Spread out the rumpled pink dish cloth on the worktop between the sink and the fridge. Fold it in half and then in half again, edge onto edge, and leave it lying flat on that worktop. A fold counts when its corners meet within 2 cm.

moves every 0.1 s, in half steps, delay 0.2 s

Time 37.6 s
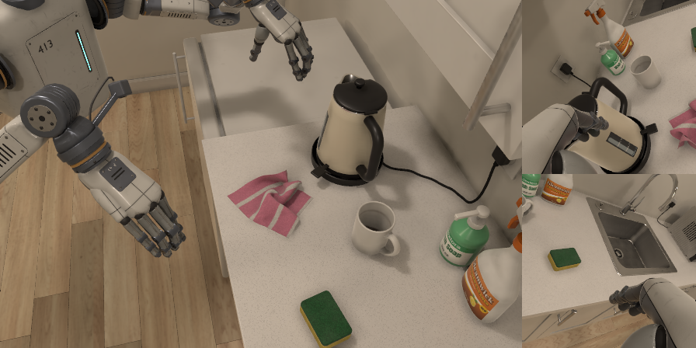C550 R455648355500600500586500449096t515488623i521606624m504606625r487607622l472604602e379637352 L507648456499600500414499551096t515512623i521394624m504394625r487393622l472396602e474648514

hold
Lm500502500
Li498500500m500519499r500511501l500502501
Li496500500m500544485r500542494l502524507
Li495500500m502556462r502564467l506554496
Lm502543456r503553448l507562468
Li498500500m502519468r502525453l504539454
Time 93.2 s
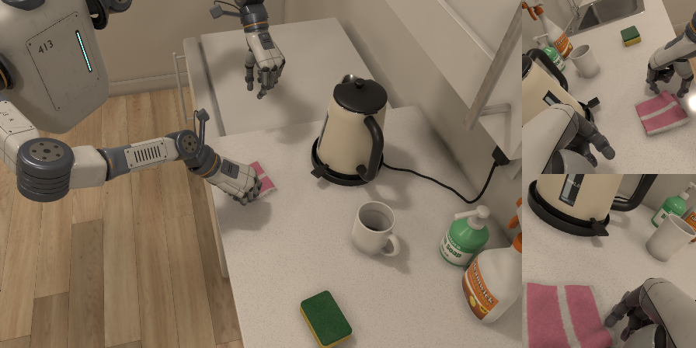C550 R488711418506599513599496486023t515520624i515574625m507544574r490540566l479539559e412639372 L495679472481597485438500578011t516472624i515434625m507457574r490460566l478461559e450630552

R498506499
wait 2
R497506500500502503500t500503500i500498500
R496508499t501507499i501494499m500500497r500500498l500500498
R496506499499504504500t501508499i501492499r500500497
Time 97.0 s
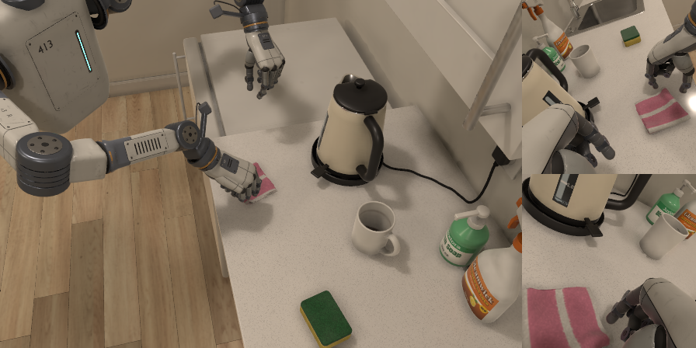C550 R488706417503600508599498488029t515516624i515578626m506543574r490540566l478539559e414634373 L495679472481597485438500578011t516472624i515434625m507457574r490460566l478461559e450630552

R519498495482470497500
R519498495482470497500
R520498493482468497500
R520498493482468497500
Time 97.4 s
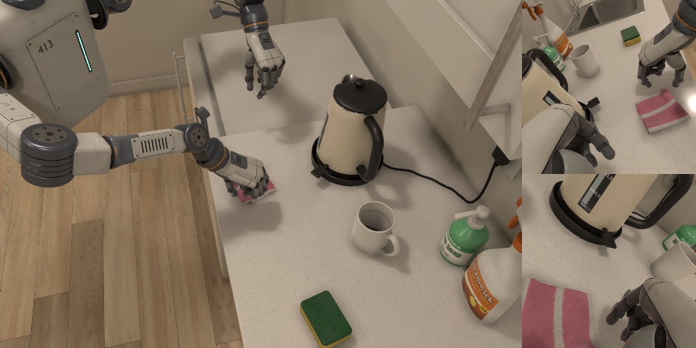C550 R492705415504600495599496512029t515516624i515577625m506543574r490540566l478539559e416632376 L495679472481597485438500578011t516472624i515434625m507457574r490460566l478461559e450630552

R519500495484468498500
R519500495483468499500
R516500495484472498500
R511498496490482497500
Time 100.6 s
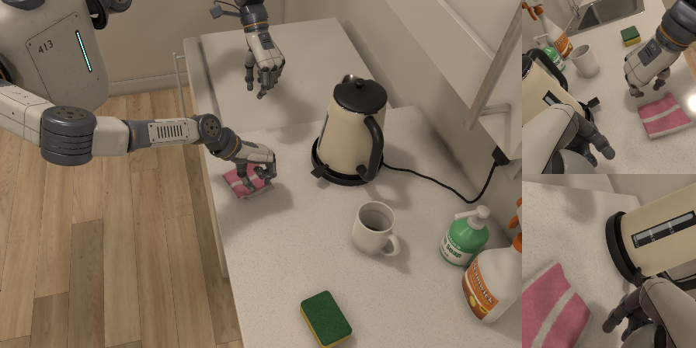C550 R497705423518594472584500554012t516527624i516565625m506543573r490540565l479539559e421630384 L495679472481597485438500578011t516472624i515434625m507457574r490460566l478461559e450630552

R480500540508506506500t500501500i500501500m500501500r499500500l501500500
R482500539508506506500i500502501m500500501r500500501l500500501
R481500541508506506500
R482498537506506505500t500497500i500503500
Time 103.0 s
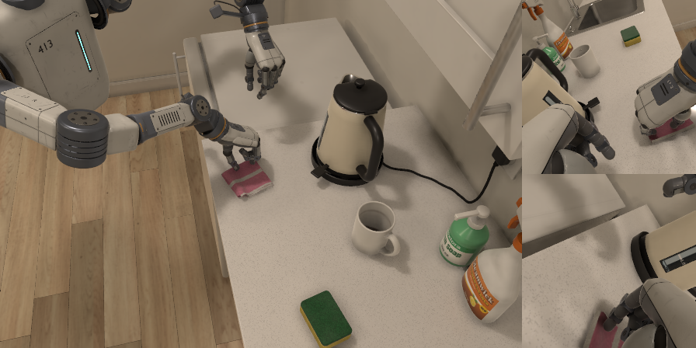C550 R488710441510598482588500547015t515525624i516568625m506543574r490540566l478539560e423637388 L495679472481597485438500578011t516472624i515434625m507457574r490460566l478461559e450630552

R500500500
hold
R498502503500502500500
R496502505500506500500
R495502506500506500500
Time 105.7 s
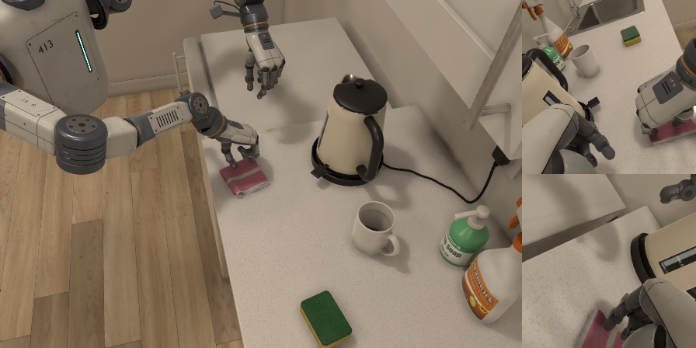C550 R487710442509598481588500547015t515525624i516568625m506543574r490540566l478539560e422640387 L495679472481597485438500578011t516472624i515434625m507457574r490460566l478461559e450630552

R495500506
R495500506
R496500509
R496500509
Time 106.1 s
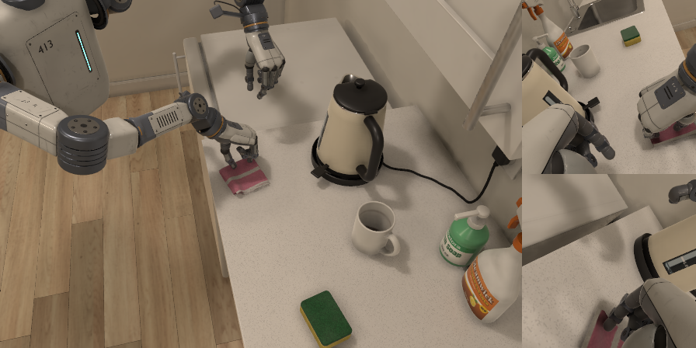C550 R486710443509598481588500547015t515525624i516568625m506543574r490540566l478539560e423640387 L495679472481597485438500578011t516472624i515434625m507457574r490460566l478461559e450630552

hold
hold
hold
R500476500
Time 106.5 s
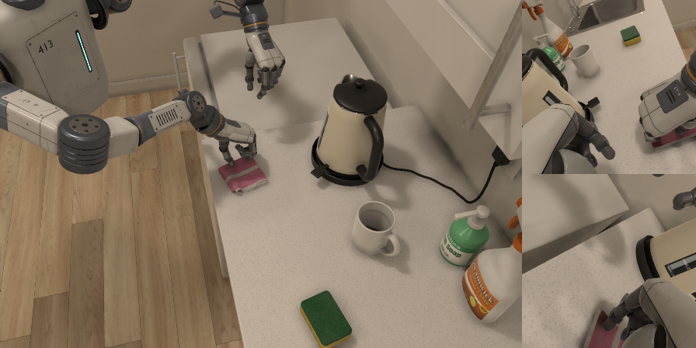C550 R485711445509598481588500547015t515525624i516568625m506543574r490540566l478539560e423640388 L495679472481597485438500578011t516472624i515434625m507457574r490460566l478461559e450630552

R498452499t500493500i499507500
R494444491500502500500t500481500i499518500
R489446482503506500500t500471500i499529500
R478448463507516500500t501473500i501527499
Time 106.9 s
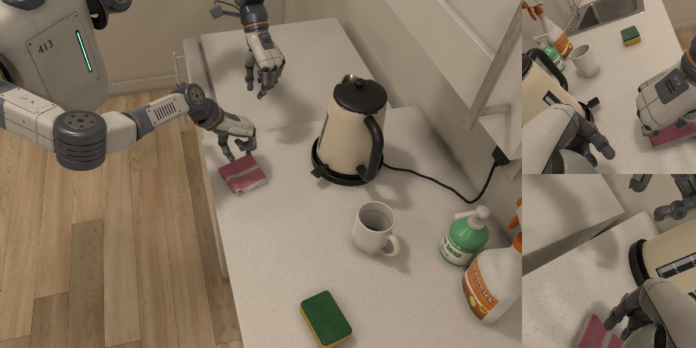C550 R485702444510598481589500546025t515519624i515575625m506543574r490540566l478539560e422635386 L495679472481597485438500578011t516472624i515434625m507457574r490460566l478461559e450630552

R464452445512528501500i501517499
R455454433513532503500t500489498i500510498
R453456429513532503500i500505499
R453456429513534503500
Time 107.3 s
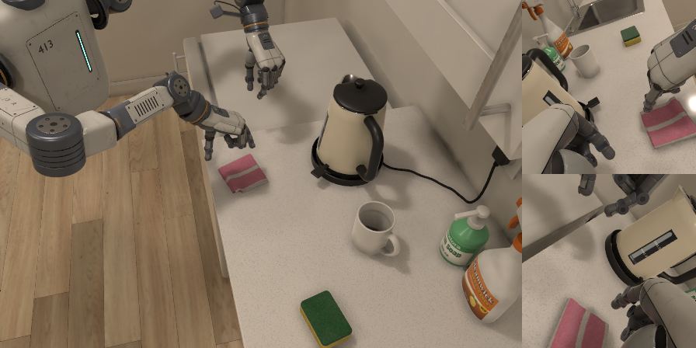C550 R477692433507599487595497530066t516492624i515603625m506543574r490540566l478539560e415629375 L495679472481597485438500578011t516472624i515434625m507457574r490460566l478461559e450630552

R452456428512534504500
R452456428512532504500
R452456428513532503500
R452456428513534503500
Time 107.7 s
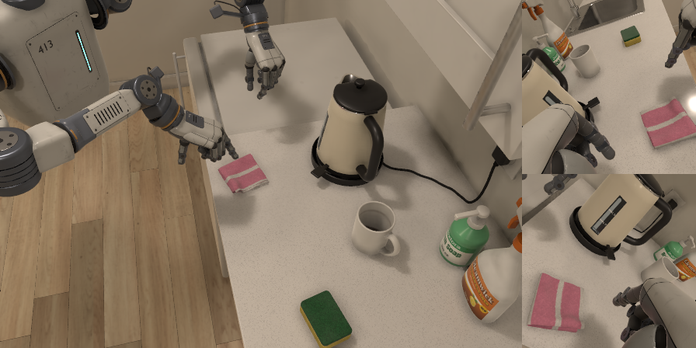C550 R467682418503600496600497505071t515488623i515606624m506543574r490540566l478539560e401625362 L495679472481597485438500578011t516472624i515434625m507457574r490460566l478461559e450630552

R452458428513532503500
R453456426513532503500
R455458430512532504500
R472474458508520503500
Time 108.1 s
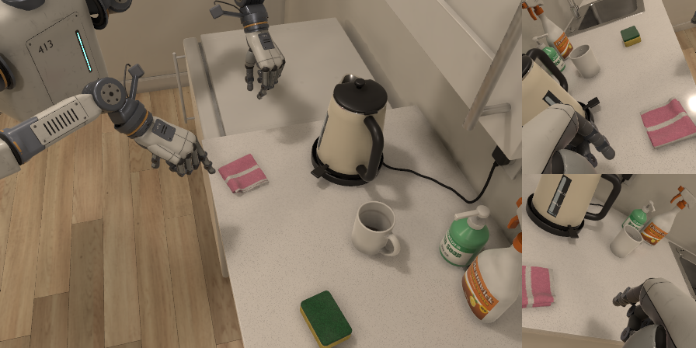C550 R456672402503600506598498480071t515488623i515606624m506543574r490540566l478539560e383622354 L495679472481597485438500578011t516472624i515434625m507457574r490460566l478461559e450630552

R491492486
hold
hold
hold
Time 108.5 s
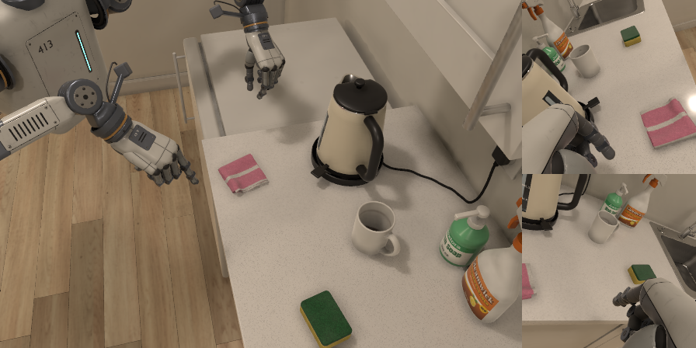C550 R453669397503600509596500472071t515488623i515606624m506543574r490540566l478539560e376621352 L495679472481597485438500578011t516472624i515434625m507457574r490460566l478461559e450630552

hold
L501476498504494498500t499513500i500487500
L501452498506486495500t500525500i500475500
L501442498506484492500t500534500i499466499
L504442498506484492500t500528499i500472498
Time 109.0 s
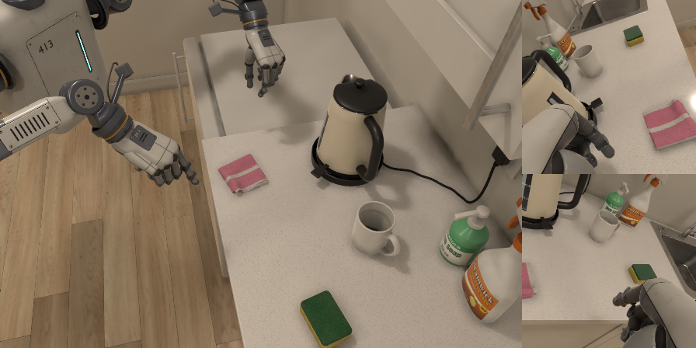C550 R453669397502600509596500472071t515488623i515606624m506543574r490540566l478539560e377621352 L496674472484598486434499575028t515482624i515423626m506457574r490460566l478461559e450630552

L502444497506486495500
L502448497506486495500t500508498i501493499
L501468498
L500488500501498498500
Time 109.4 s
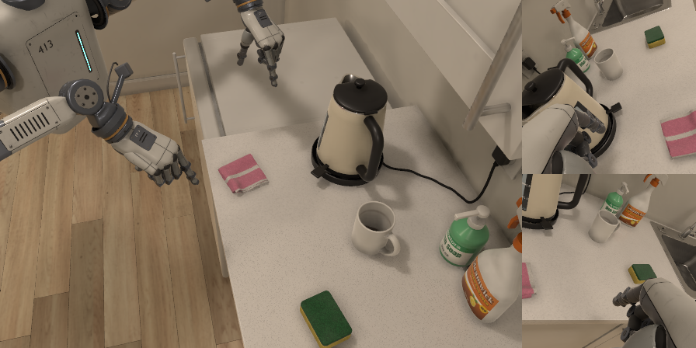C550 R453669397502600509596500472071t515488623i515606624m506543574r490540566l478539560e377621352 L496661472490599489426500567069t515510623i515395624m506457574r490460566l478461559e453636550

Lt500501500
hold
hold
hold
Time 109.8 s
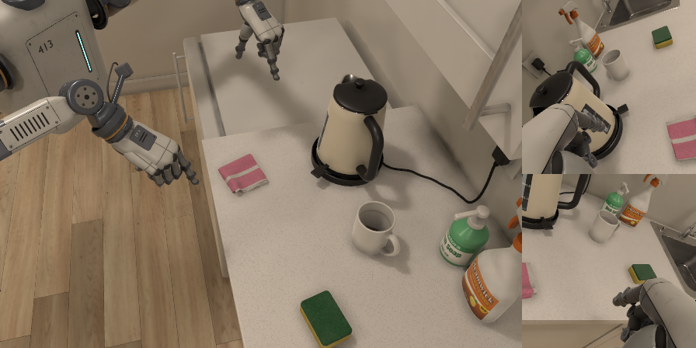C550 R453669397502600509596500472071t515488623i515606624m506543574r490540566l478539560e377621352 L496660472491599489425500566072t515512623i515394624m506457574r490460566l478461559e454637549

hold
hold
hold
hold
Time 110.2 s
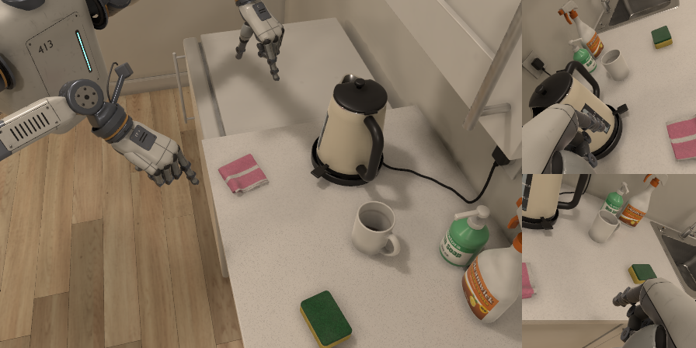C550 R453669397502600509596500472071t515488623i515606624m506543574r490540566l478539560e377621352 L496660472491599490425500566072t515512623i515394624m506457574r490460566l478461559e454637549

hold
hold
hold
hold
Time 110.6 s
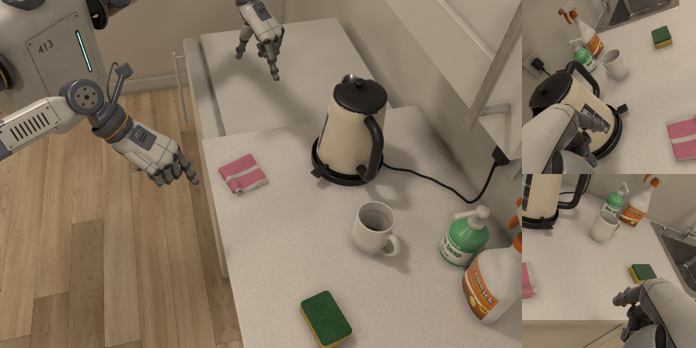C550 R453669397502600509596500472071t515488623i515606624m506543574r490540566l478539560e377621352 L496660472491599490425500566072t515512623i515394624m506457574r490460566l478461559e454637549

done
